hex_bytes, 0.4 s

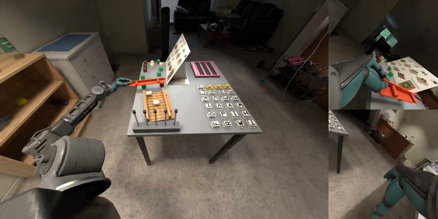R 409 394 -280, 0 100 0, 89 0 45, 96, tips 15 -12 123, 21 106 124, 4 106 125, -13 107 122. L -248 472 679, 96 16 22, 22 0 -97, 0, tips 15 -38 124, 24 -52 126, 6 -52 124, -10 -43 56. Base. Head 63 49. Camera 557, 0 75 66, 100 0 0

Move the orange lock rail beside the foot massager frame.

8008008008008008000008008008008008008008008008008008008008368017FC80C7DC7F7FFF800800800800800800800800800800800800800800800800800
